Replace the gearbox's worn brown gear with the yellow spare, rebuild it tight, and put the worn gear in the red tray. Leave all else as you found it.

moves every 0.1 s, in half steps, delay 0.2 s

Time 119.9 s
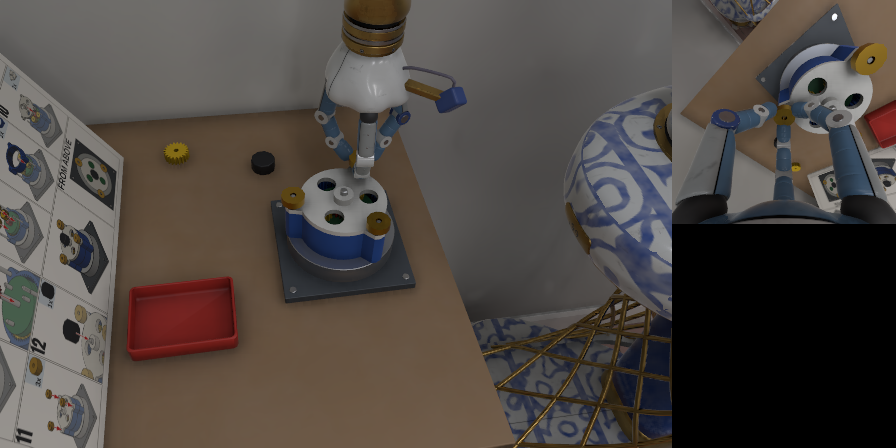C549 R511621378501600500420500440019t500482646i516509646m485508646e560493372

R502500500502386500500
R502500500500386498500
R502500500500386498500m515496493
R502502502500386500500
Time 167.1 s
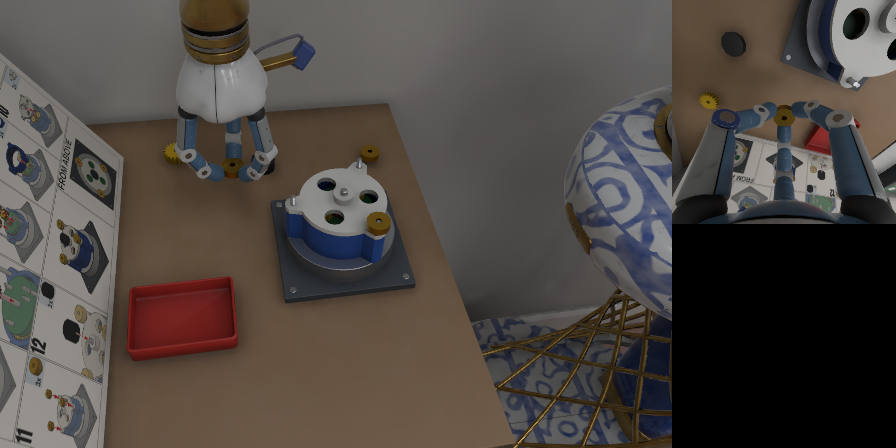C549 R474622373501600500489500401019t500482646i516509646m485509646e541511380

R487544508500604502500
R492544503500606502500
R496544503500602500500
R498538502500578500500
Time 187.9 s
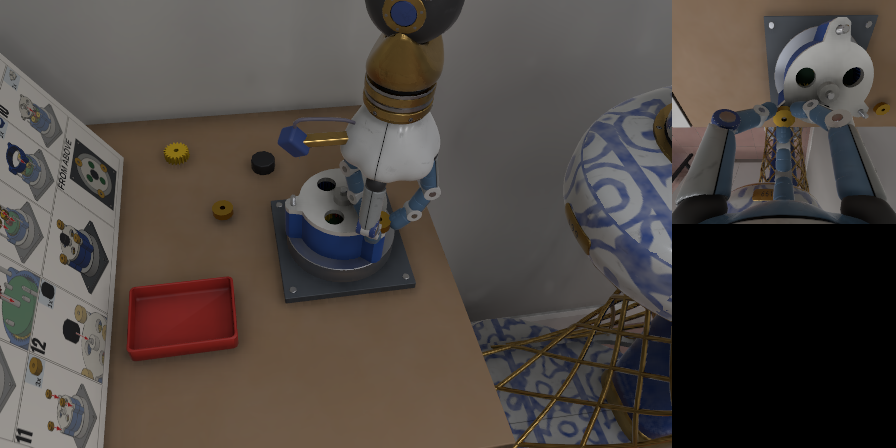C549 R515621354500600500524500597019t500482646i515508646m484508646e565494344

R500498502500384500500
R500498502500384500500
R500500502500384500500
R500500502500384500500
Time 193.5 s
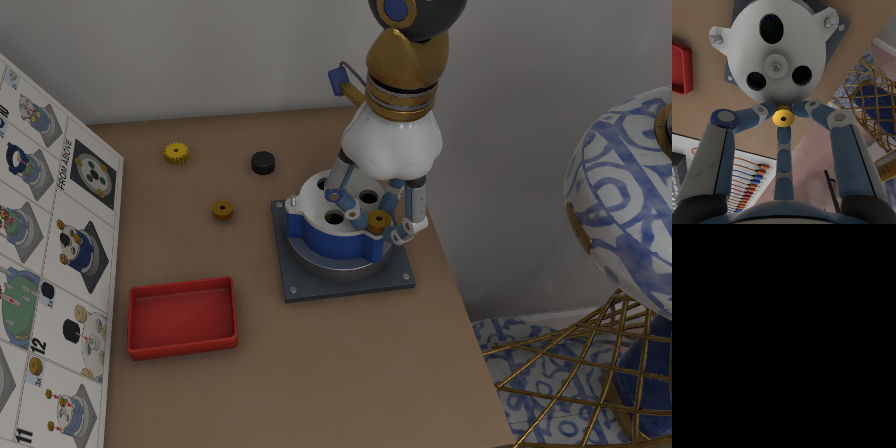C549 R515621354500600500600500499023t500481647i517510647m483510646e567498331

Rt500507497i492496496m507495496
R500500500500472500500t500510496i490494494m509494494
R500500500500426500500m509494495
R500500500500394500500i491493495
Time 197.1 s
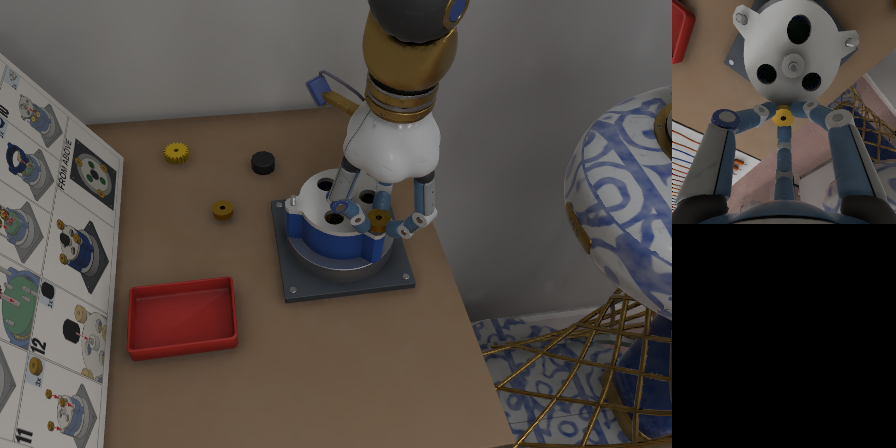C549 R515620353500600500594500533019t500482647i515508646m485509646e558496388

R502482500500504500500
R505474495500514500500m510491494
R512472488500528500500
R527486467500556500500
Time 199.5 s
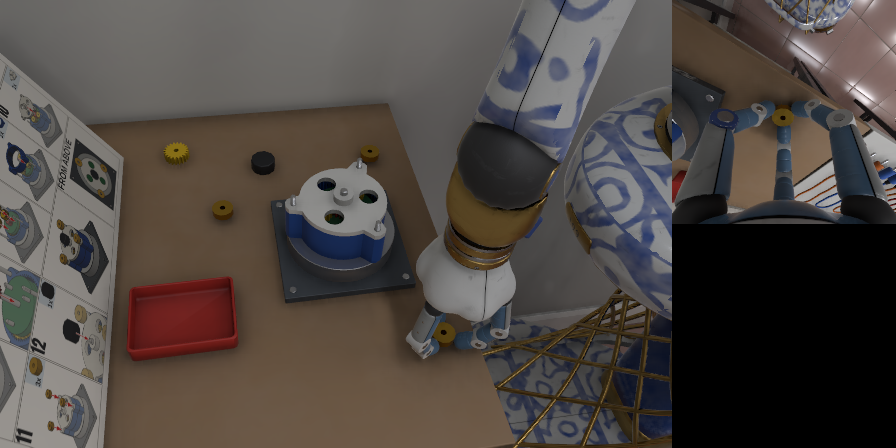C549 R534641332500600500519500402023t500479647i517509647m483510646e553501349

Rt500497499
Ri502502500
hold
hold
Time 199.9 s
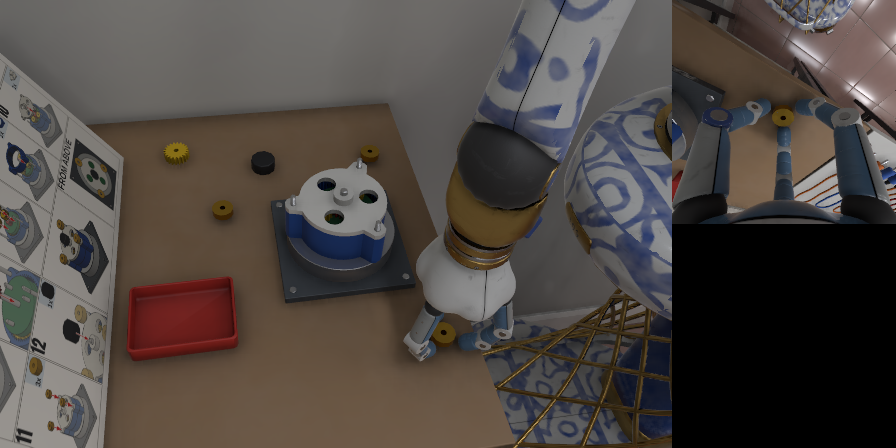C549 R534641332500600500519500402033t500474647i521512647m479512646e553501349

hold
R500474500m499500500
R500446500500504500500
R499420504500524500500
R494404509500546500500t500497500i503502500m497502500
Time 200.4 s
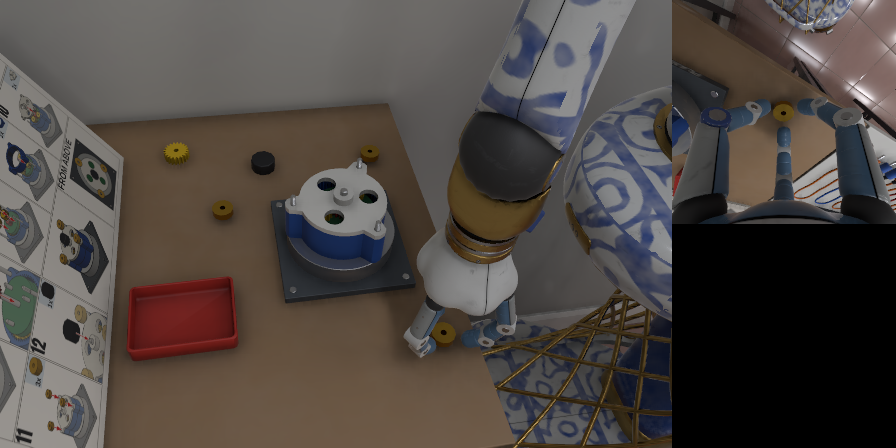C549 R533639332500600501519500402035t500474646i522513647m478513646e554499350

R478404524500566500500t500491500i508504500m492505500
R463414543498582500500t500486500i512507500m488507500
R448438560498588498500t500483500i515508500m485509500
R436460574500590498500t500483500i516509500m485509500
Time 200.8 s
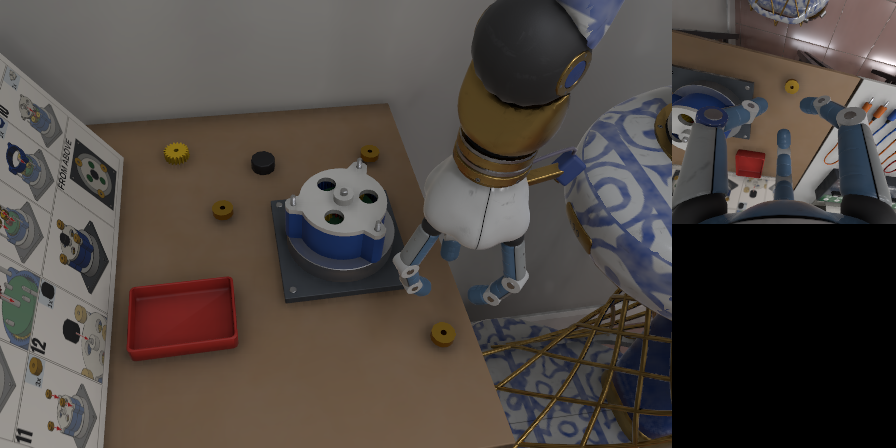C549 R531619335499600501487501401043t500470646i525515647m475514646e568488359

R429484580500590498500t500483500i516509500m484509500
R429504582500588500500t500483500i516509500m484509500
R436520576500582502500
R446532564502574502500
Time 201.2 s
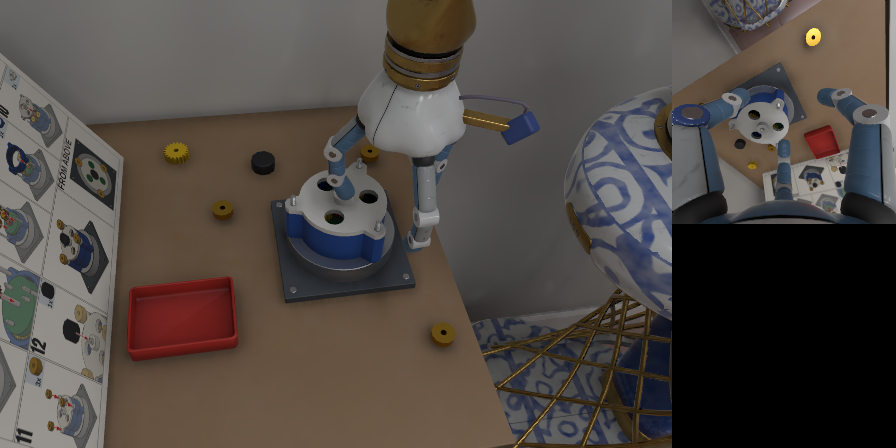C549 R516610352501600499421500438090t500446646i546526647m454526647e571486364

R466550540502548500500
R485564517500522502500
R497570505500508502500
R500566500
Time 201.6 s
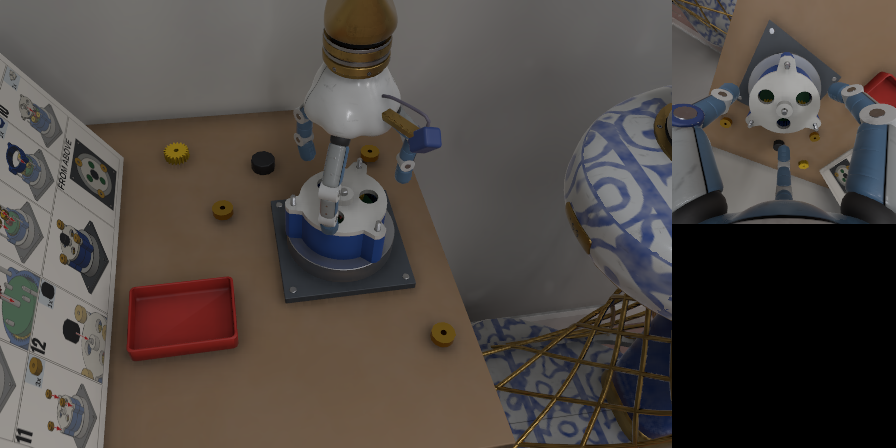C549 R506620364501600500402501480109t500438646i554531647m446531647e559493366

R500550498i500501500
R500528500t500505500i498499500m503499500
R502512500500500502500t500506500i496498500m505498500
hold
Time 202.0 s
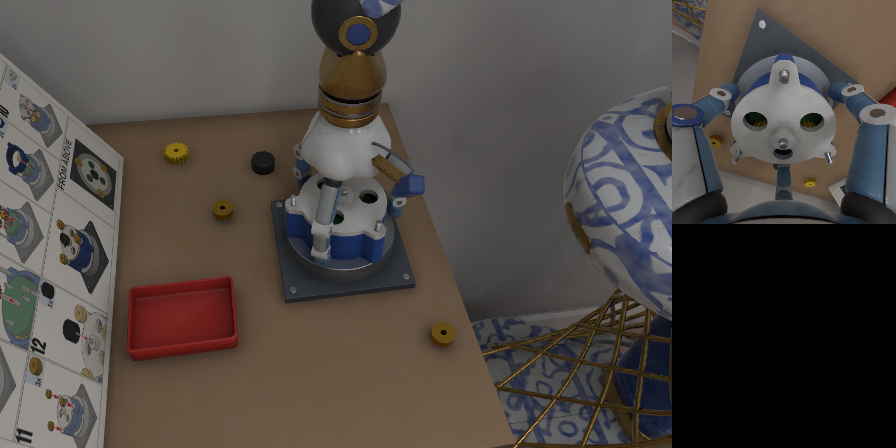C549 R506632364501600500402501482109t500438646i554531647m446531647e550500366

Ri496498500m504497500
Ri496498500m504497500
Rt500501500i496498500m504497500
Rt500502500i496498500m505497500
Rt500503500i501500500m501500500
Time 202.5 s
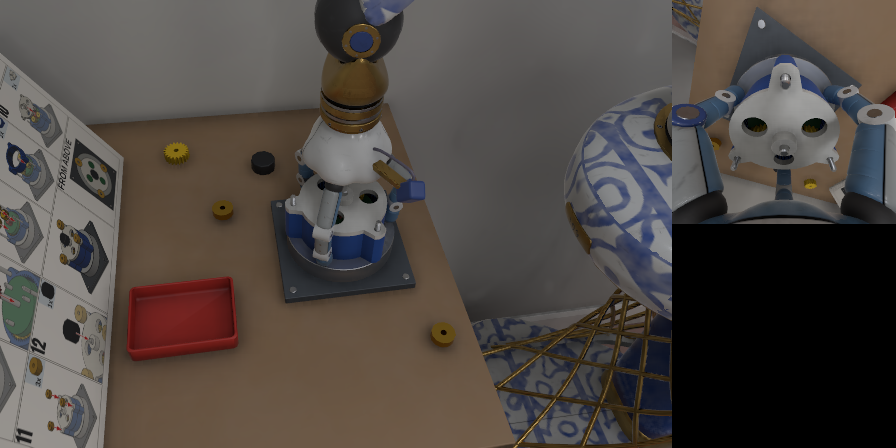C549 R506633364500600500402500482096t500443646i548528647m452527646e550501365

Rt500504500i501500500
Rt500503500i494497500m506497500
Rt500509500i484491499m515491499
Rt500516499i476487496m523486496
Rt500517499i476487496m524486496
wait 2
R500484500
R500468500m523488496
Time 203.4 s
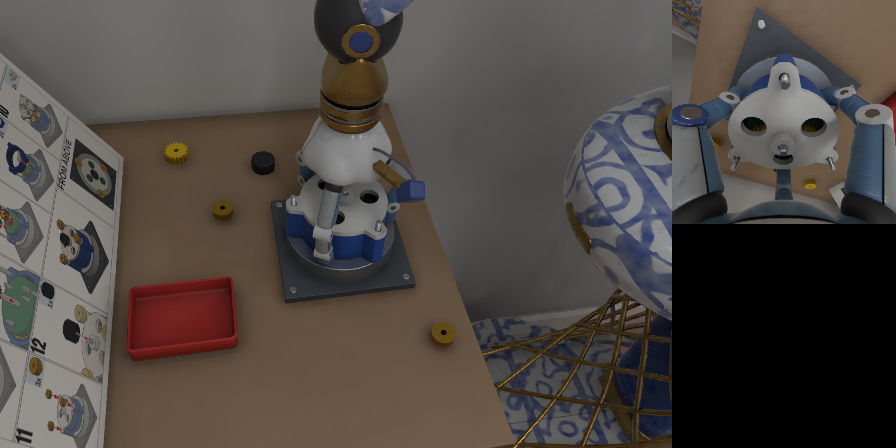C549 R506633364500600500402500482091t500446647i546527647m454526647e550501365

R500462500
R500460500
R500462500
R500462500
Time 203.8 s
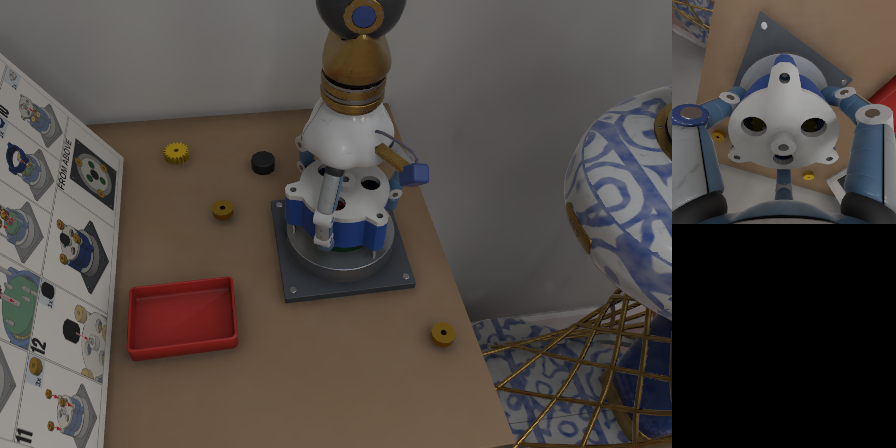C549 R506627364500600500402500482091t500446647i546527647m454526646e553498366

R500462500
R502460498
R499458484
R495458462
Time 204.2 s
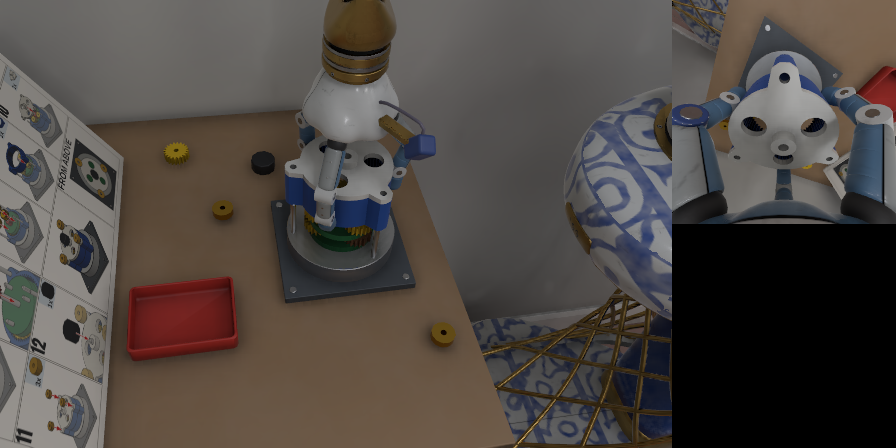C549 R506619364500600500402500482091t500446647i546527647m454526646e559493366

R491466435
R487476413
R487492403
R487508403
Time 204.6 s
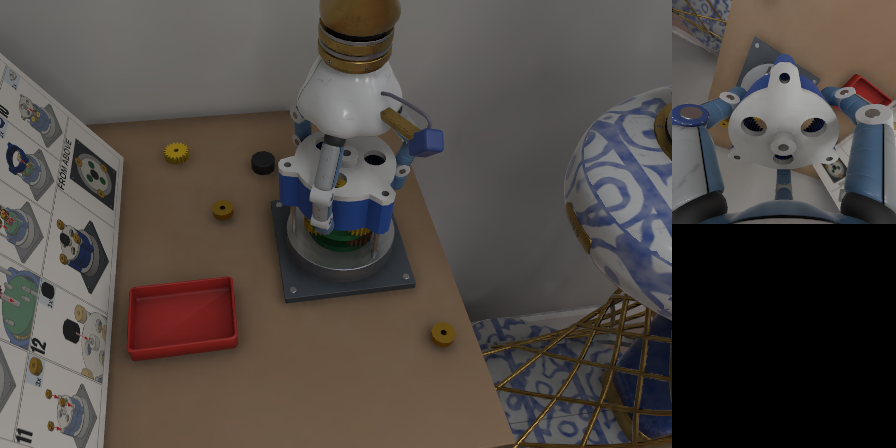C549 R505610353500600500402500482091t500446647i546527647m454526646e563490362

R488526407
R489546417
R491570437e461544452
R495584458
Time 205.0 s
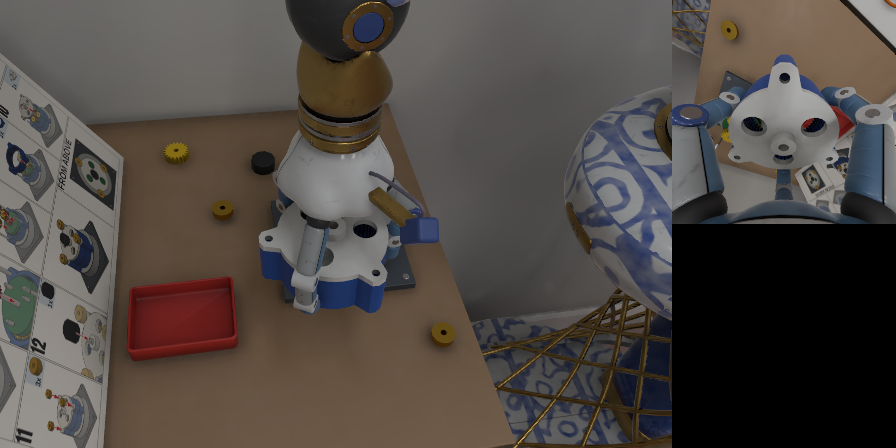C549 R502614332501600501402501482091t500446647i546527647m454526646e559494353

R496588478
R499582494
R500562500
R500538502
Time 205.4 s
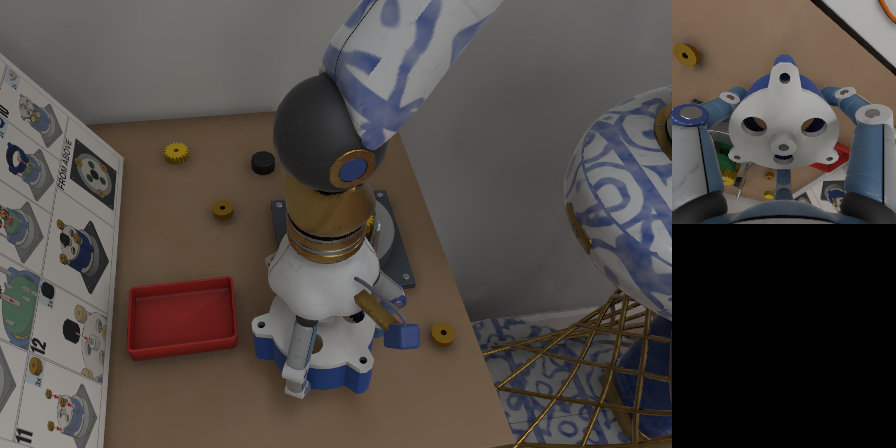C549 R501632324501600501402501482091t500446647i546527647m454526646e550505344

R500522502i477489496
R500516502
hold
R500502502t500512499i482491498m518491498
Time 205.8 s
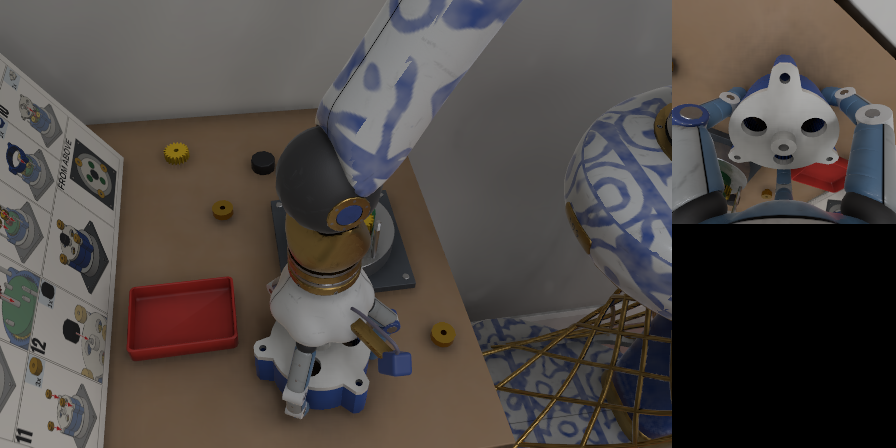C549 R501641324501600500402501482091t500446647i546527647m454526646e545511342

Rt500504500i494497500m506497500
Rt500499500i501500500m499500500
Rt500499500i501501500m499501500
Rt500498500i501501500m499501500
Rt500498500i502501500m498501500
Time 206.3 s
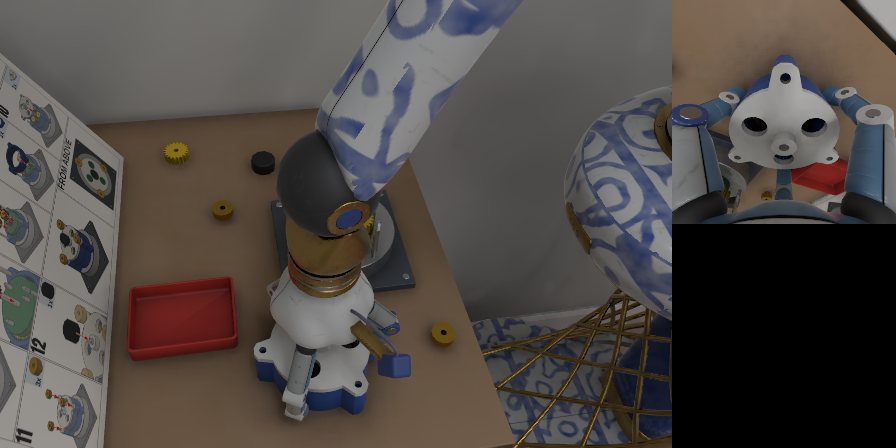C549 R501642324501600500402501482094t500445647i548528647m453527647e545512342

Rt500495500i505503500m495503500
Rt500495500i505503500m494504500
Rm496503500
hold
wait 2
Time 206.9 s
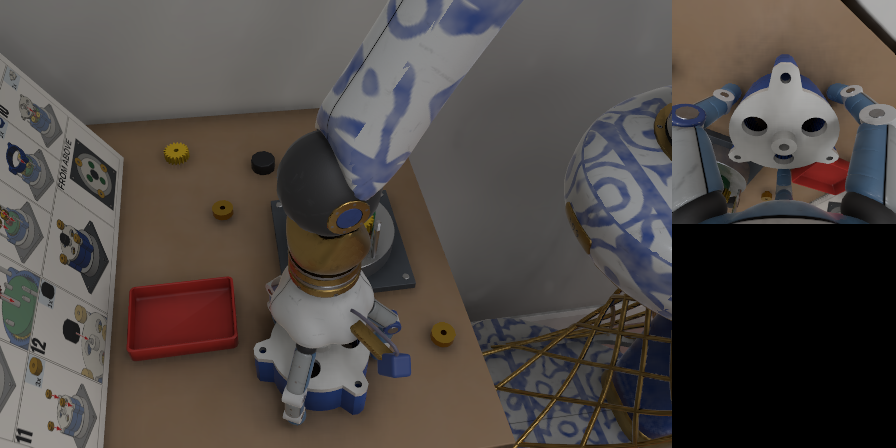C549 R501642324500600500402500482106t500439647i553531647m447530647e545512342

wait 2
R500476500
R500450500
R502424502
R501408504t500506500i498499500m502499500
R504406522t500508500i493496500m507496500
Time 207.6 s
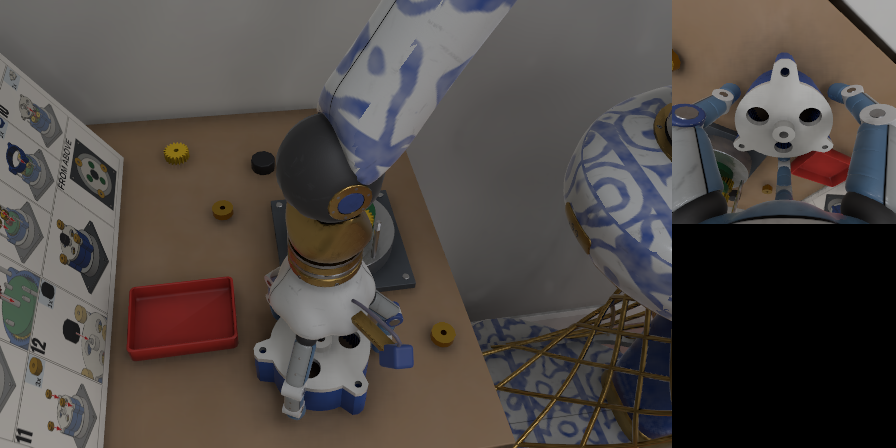C549 R500638324500600500402500482107t500438647i553531647m447531647e547509343

R508418545t500506500i491495500m509495500
R509444572t500501500i496498500m504497500
R512470593i496498500m504498500
R512492601t500500499m502499500
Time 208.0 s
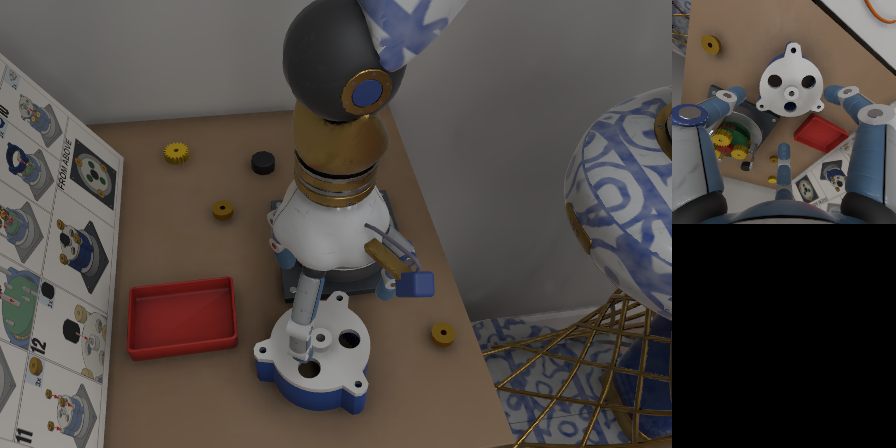C549 R501619327500600500402500481097t500445647i550529647m451529647e557497349

R514504603t500502500
R512510593t500504500i499499500
R510512579t500504500i495497499m506497499
R508508556t500514499i482489497m518489497
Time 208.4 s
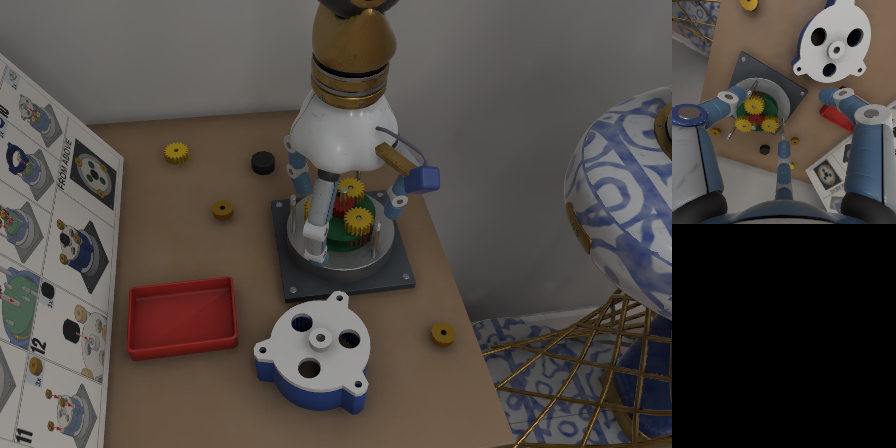C549 R504613348500600500402500482090t500445646i545526647m455526647e561492360

R506504533t500501500i501500500m499500500
R503500516
hold
hold
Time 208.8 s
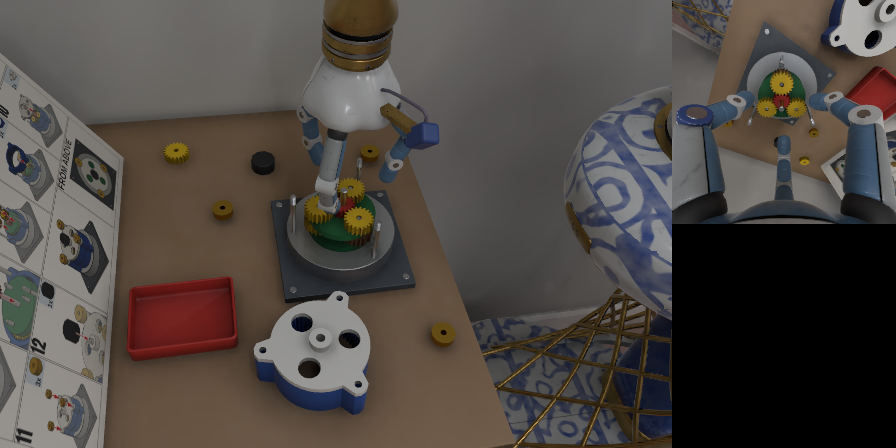C549 R506615364500600500402500481067t500455646i535520646m465520645e561492365

hold
hold
R500522500500502500500
R498544500
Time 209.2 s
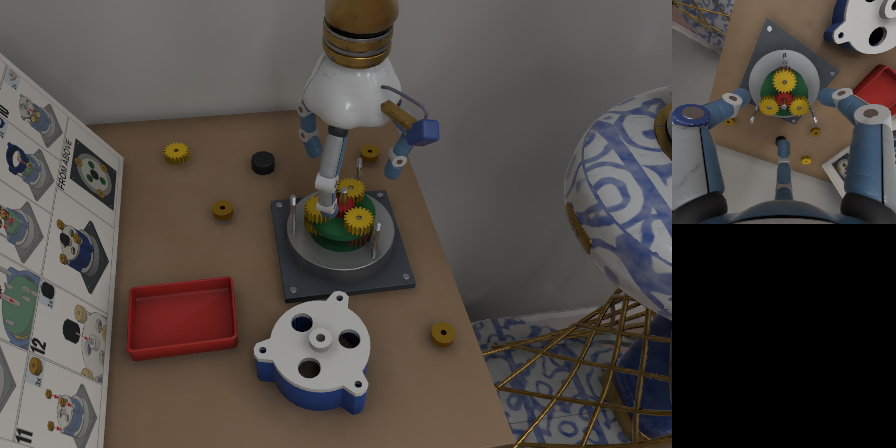C549 R506615364500600500402500482085t500449647i544525647m456525646e561491365

R498554498
R500552500
R500540500
R500524500
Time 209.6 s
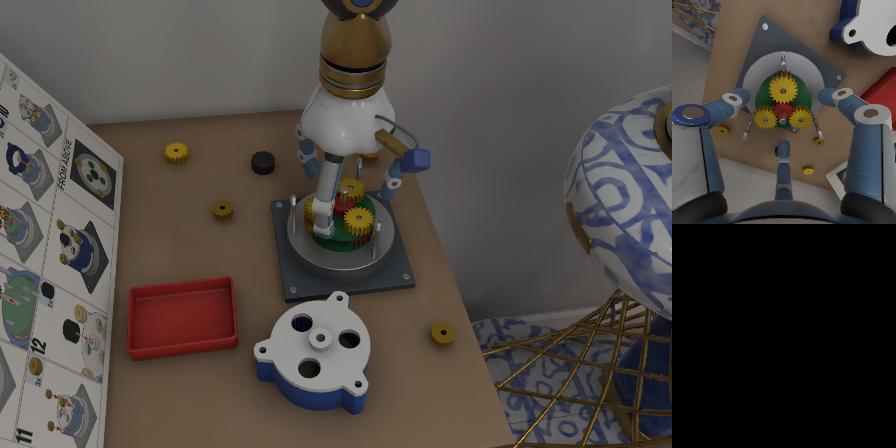C549 R506623364501600500402501482085t500449647i544525647m456525646e556495365

R500510500
hold
R500500500
Rt500505500i495498500m505498500
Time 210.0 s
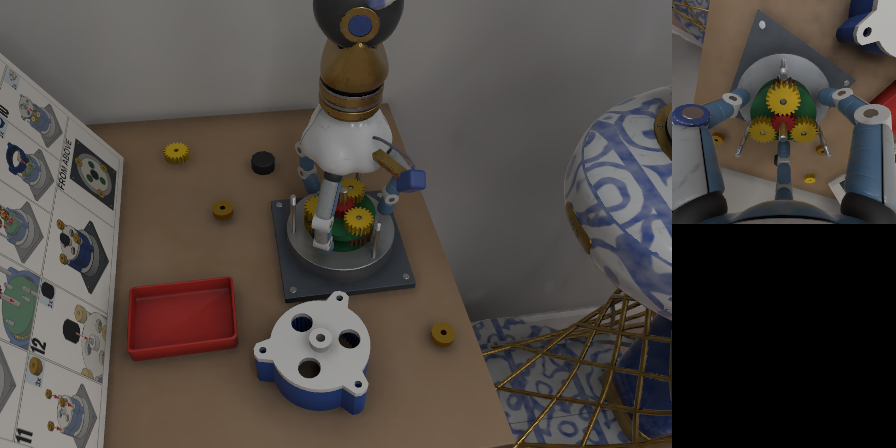C549 R506630364500600500402500482085t500449647i544525647m456525646e552499365

hold
Rt500505500i496498500m504498500
Rt500505500i496497500m504497500
Rt500505500i496497500m504497500
Rt500499500i500499500m504497500
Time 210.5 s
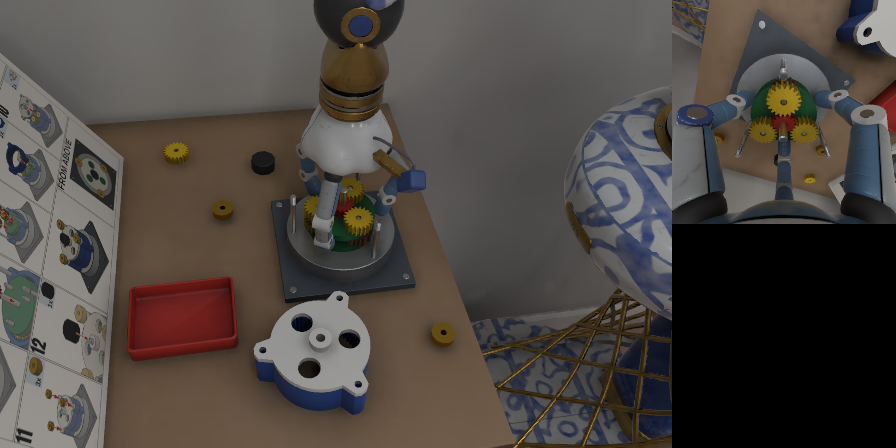C549 R506630364500600500402500482076t500454647i540523647m460523646e552499365

Rt500503500i497498500m503498500
Rt500509498i490494498m509495498
Rt500515497i483491496m515491496
Rt500515497i482490496m517490496
Ri483489496
R500490500
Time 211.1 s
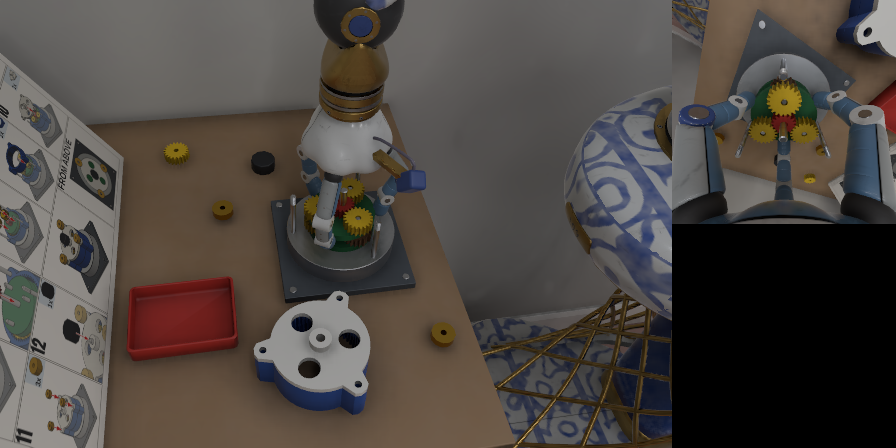C549 R506630364500600500402500482070t500456646i537522646m463521646e552499365

R500474500
R502464500m516491496
R500460500
R500458500
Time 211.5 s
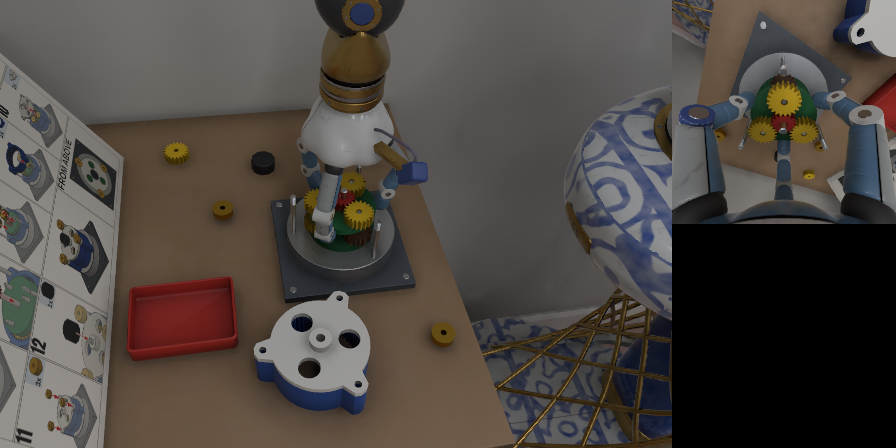C549 R506626364500600500402500482070t500456646i537522646m464521646e553497365

R500456500
R492458512
R475462533
R457472556i484488496
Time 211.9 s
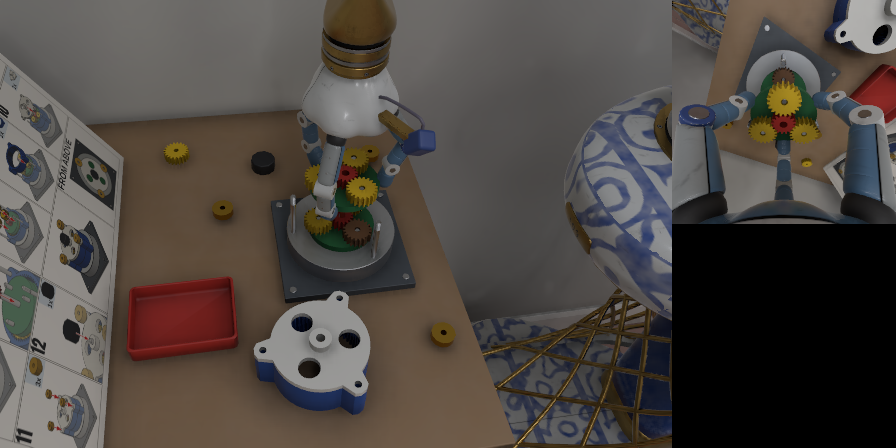C549 R506618364500600500402500482070t500456646i537522646m464521646e559493365

R444486573
R437502580
R437518582
R442536577
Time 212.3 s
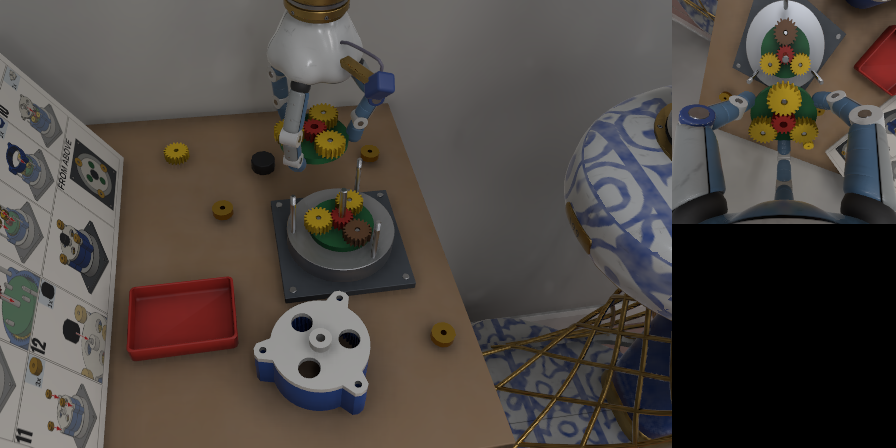C549 R495612378501600500402501482070t500456646i538522646m464521646e558494370

R449556568
R458574552
R473586533
R487576519
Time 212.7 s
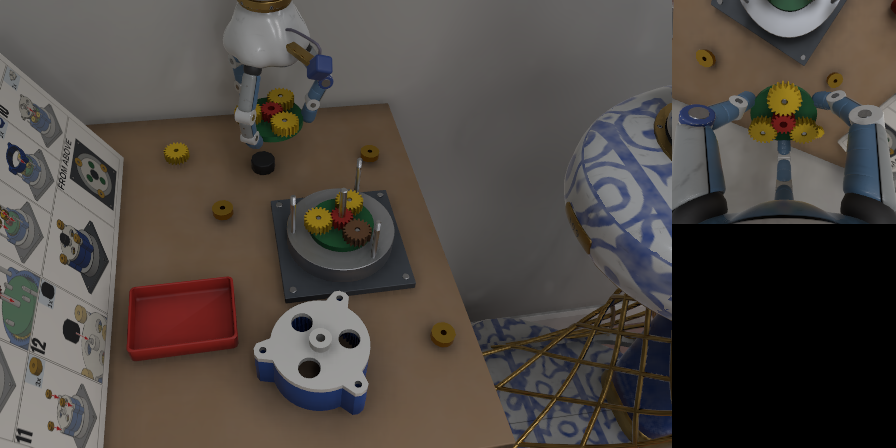C549 R483622394501600499402501483070t500456646i538522646m464521646e546505379

R493554507
R498536500
R500522498
R500512498
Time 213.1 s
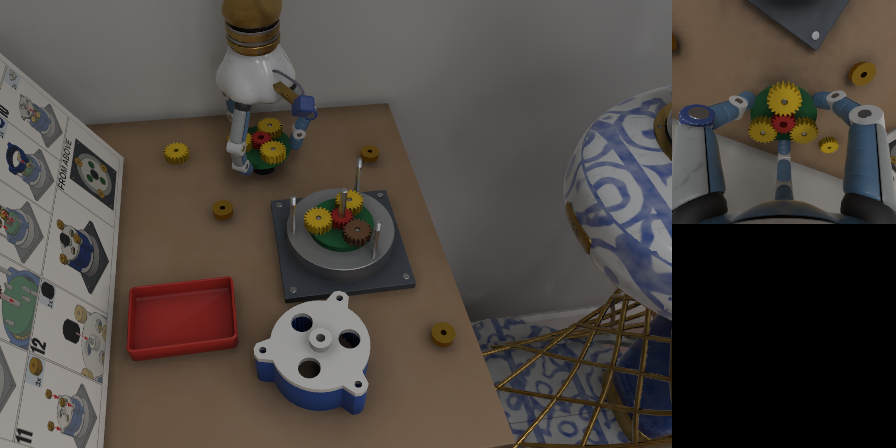C549 R480636398501600500402501483070t500456646i538522646m464521646e538517383

R502506500i484487496
Rt500507499i492493499m508495499
Rt500501500i499500500m500500501
Rt500499500i500501500m499500500
